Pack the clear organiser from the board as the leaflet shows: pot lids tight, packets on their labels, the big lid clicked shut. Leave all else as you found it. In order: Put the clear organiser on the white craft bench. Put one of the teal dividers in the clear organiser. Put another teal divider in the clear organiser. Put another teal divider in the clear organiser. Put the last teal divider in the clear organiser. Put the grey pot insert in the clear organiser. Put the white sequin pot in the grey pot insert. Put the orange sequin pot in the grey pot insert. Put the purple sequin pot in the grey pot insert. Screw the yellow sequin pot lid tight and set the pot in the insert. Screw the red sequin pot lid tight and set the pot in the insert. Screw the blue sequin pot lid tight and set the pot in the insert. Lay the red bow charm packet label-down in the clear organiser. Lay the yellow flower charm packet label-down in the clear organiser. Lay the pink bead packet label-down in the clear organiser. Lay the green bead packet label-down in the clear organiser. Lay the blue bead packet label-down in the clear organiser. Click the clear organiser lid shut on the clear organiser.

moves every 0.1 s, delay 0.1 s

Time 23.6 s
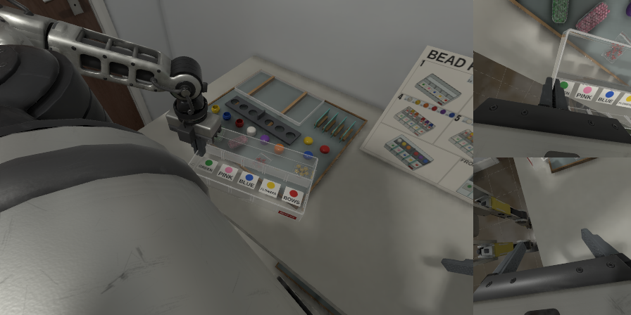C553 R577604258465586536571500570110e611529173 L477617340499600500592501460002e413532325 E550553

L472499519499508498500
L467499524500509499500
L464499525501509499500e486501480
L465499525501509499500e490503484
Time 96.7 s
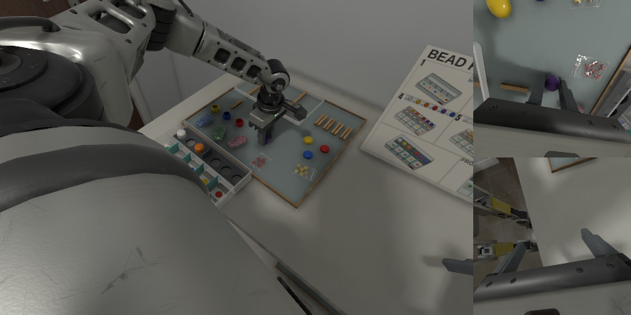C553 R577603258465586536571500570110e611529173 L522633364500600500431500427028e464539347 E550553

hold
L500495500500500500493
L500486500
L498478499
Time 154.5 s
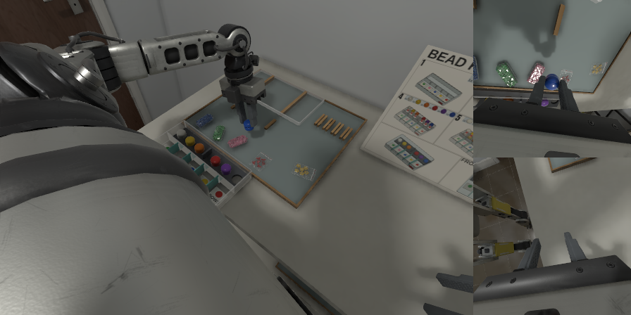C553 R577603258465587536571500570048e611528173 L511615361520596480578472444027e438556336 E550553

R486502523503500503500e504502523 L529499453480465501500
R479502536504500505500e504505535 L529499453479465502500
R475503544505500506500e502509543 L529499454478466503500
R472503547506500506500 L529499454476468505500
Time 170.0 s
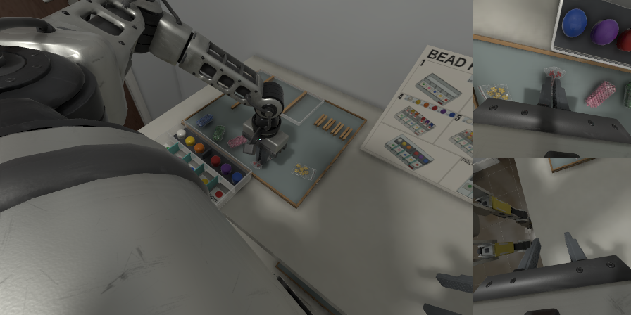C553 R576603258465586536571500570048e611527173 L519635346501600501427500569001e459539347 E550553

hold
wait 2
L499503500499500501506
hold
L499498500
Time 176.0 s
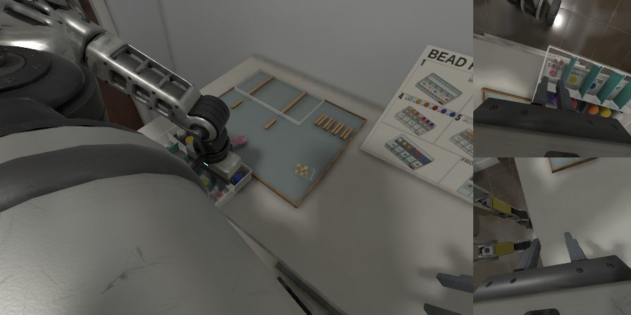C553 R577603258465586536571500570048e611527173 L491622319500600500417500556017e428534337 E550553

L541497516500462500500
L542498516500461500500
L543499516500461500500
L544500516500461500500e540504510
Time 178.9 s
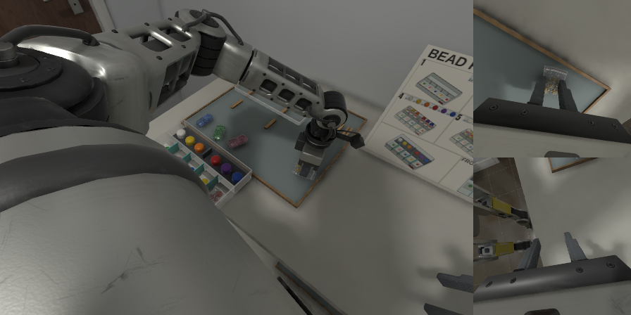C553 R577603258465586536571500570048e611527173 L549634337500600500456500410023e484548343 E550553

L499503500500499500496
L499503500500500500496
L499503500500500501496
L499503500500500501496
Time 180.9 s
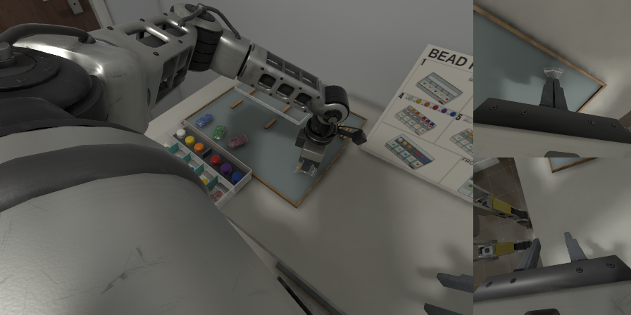C553 R576603258465586536571500570048e611527173 L548631336500600500457500410001e482546344 E550553

L465479495500483500500
L455487494499478500500e457488504
L451492493499475500500
L449496492500474501500
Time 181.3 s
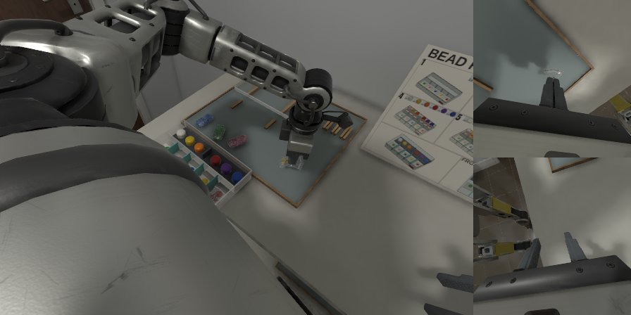C553 R576603258465586536571500570048e611527173 L534620335501600500480500402001e467540347 E550553

L447500492499474501500
L447500492499474500500
L447500492500474500500
L448500492500474501500
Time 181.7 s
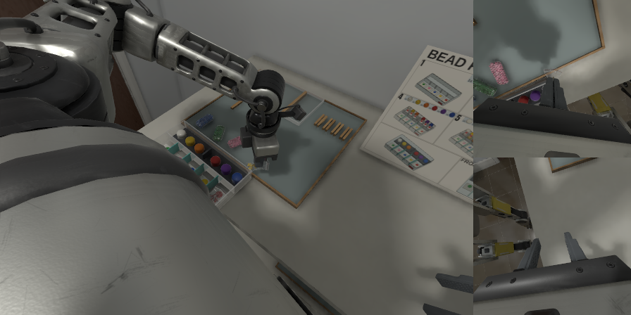C553 R576603258465586536571500570048e611527173 L511620332501600500519500402001e445538344 E550553

L449501493499474501500
L451502494499475500500
L453503493500476500500
L460505494500480501500
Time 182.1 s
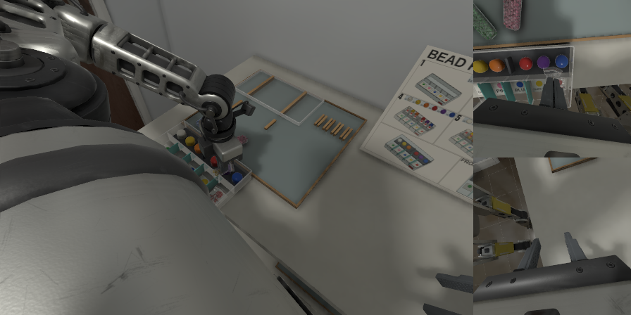C553 R576603258465586536571500570048e611527173 L492620329500600500551500414001e425533335 E550553

L470507496500485501500
L482506498500491500500
L492503499
L498501500
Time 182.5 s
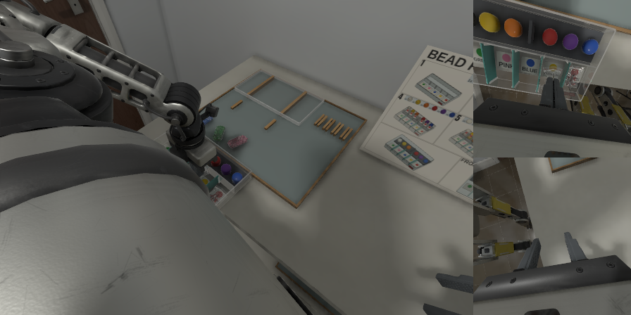C553 R576603258465586536571500570048e611527173 L476622327500600500572500431001e415528327 E550553

hold
hold
hold
hold
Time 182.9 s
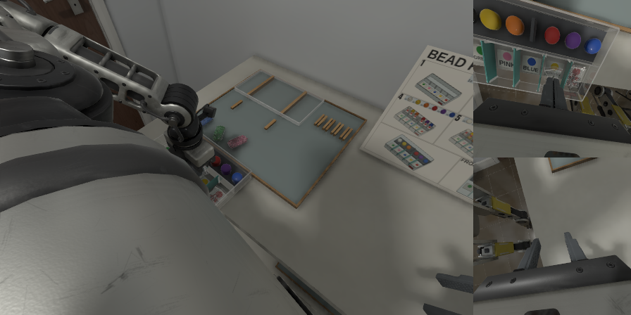C553 R576603258465586536571500570048e611527173 L475622327500600500573500431001e415528327 E550553

hold
hold
hold
hold
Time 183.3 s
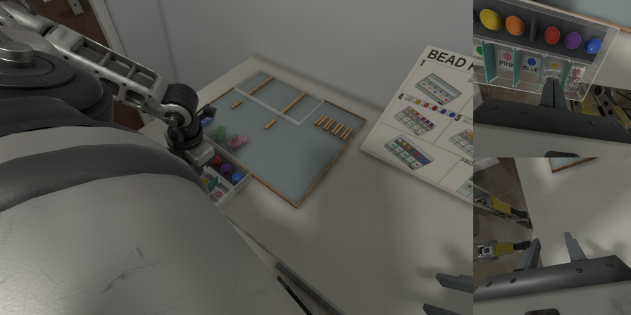C553 R576603258465586536571500570048e611527173 L475622327500600500573500431001e415528327 E550553

hold
hold
hold
hold
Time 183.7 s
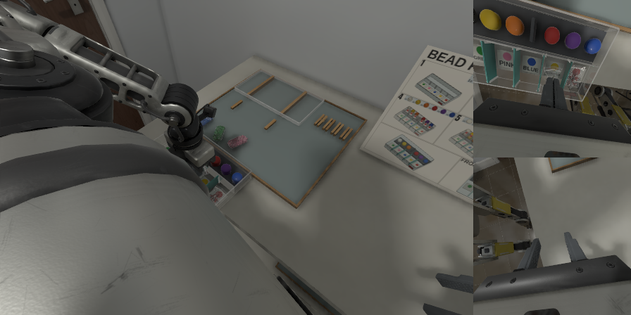C553 R576603258465586536571500570048e611527173 L475622327500600500573500431001e415528327 E550553

hold
hold
hold
hold
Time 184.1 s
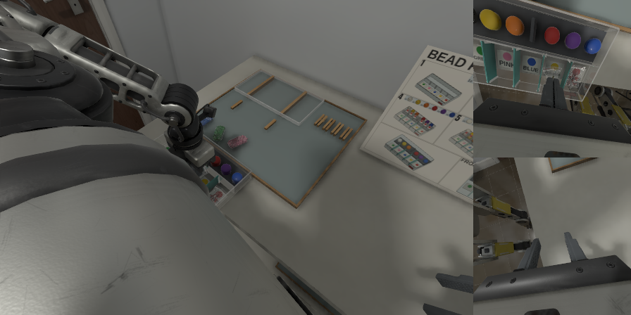C553 R576603258465586536571500570048e611527173 L475622327500600500573500431001e415528327 E550553

hold
hold
hold
hold
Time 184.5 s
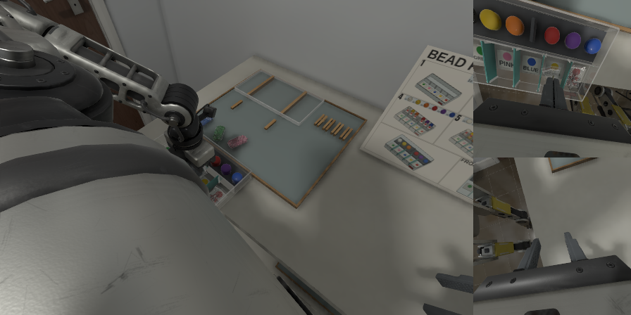C553 R576603258465586536571500570048e611527173 L475622327500600500573500431001e415528327 E550553

hold
hold
hold
hold
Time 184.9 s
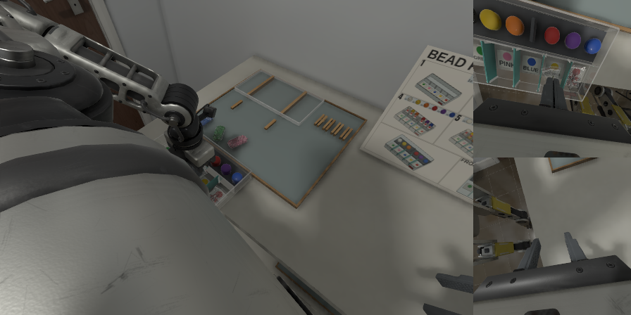C553 R576603258465586536571500570048e611527173 L475622327500600500573500431001e415528327 E550553

hold
hold
hold
hold
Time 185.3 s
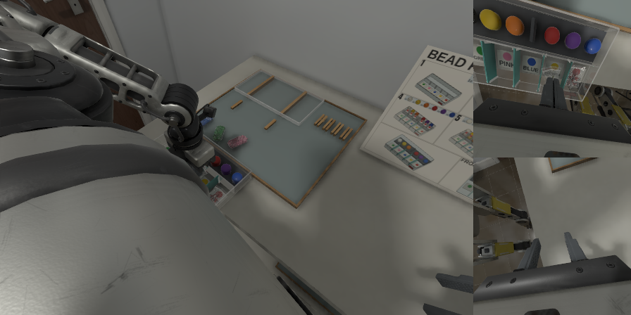C553 R576603258465586536571500570048e611527173 L475622327500600500573500431001e415528327 E550553

hold
hold
hold
hold
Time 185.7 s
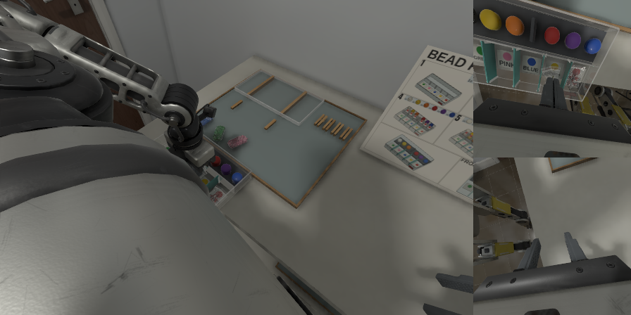C553 R576603258465586536571500570048e611527173 L475622327500600500573500431001e415528327 E550553

hold
hold
hold
hold
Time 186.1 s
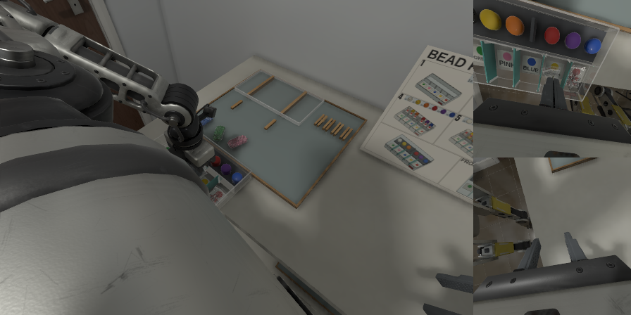C553 R576603258465586536571500570048e611527173 L475622327500600500573500431001e415528327 E550553

hold
hold
hold
hold
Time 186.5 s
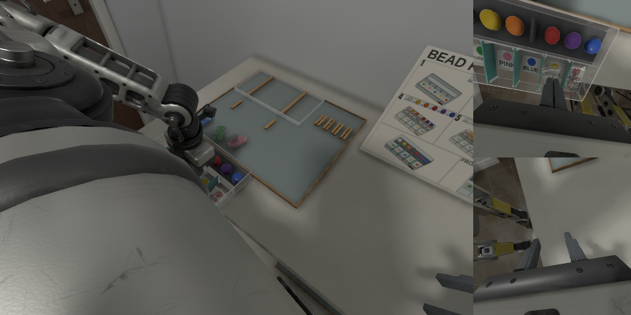C553 R576603258465586536571500570048e611527173 L475622327500600500573500431001e415528327 E550553

hold
hold
hold
hold
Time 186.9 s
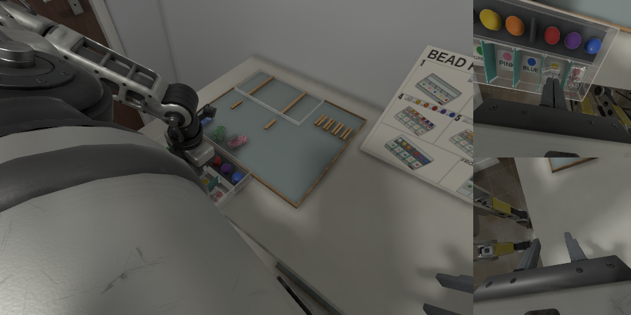C553 R576603258465586536571500570048e611527173 L475622327500600500573500431001e415528327 E550553

hold
L500509499
L501519498
L501524498
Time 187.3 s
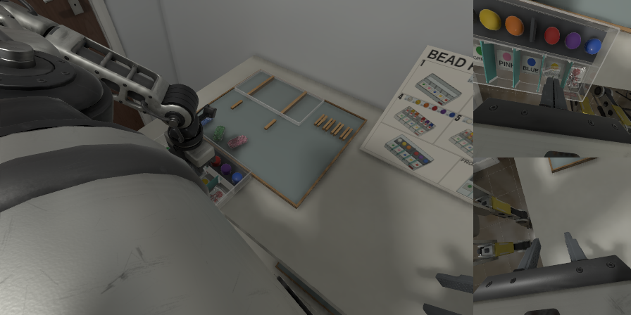C553 R576603258465586536571500570048e611527173 L475624327500600500573500431001e415528327 E550553

L500523499
L500518500
L500512500
L500506500
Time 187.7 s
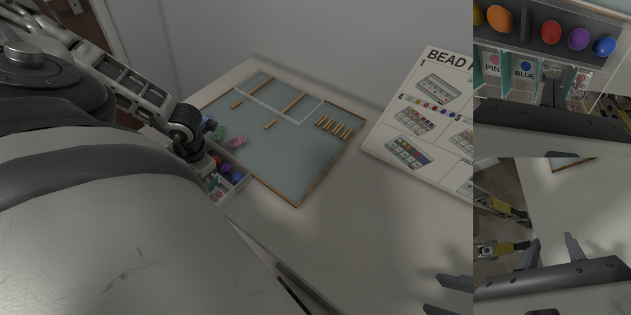C553 R576603258465586536571500570048e611527173 L475633326500600500573500431001e420532332 E550553

hold
hold
hold
hold
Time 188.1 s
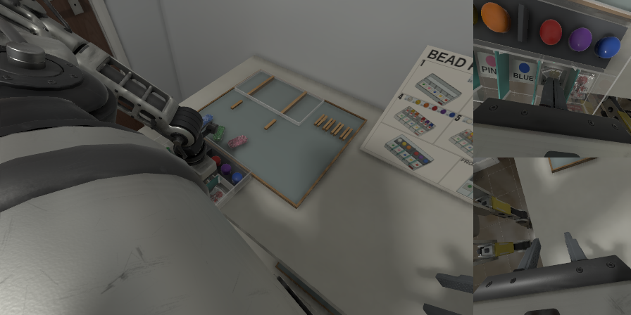C553 R576603258465586536571500570048e611527173 L476635326500600500573500431001e421533332 E550553

hold
hold
hold
hold
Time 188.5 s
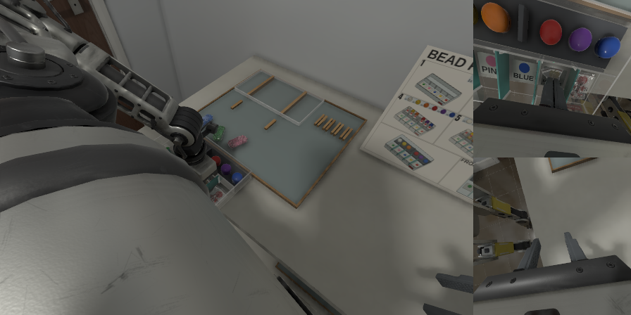C553 R576603258465586536571500570048e611527173 L476635326500600500573500431001e421533332 E550553

hold
hold
hold
hold
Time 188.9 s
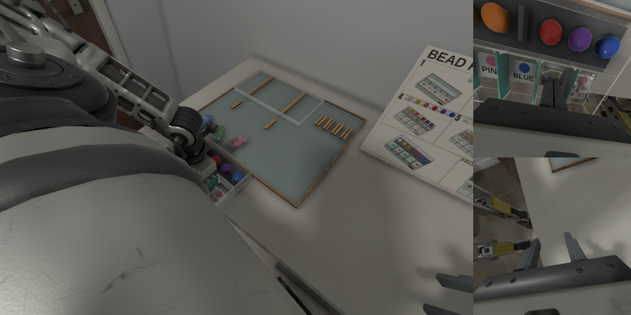C553 R576603258465586536571500570048e611527173 L476635326500600500573500431001e421533332 E550553

hold
hold
hold
L500500500500500500518
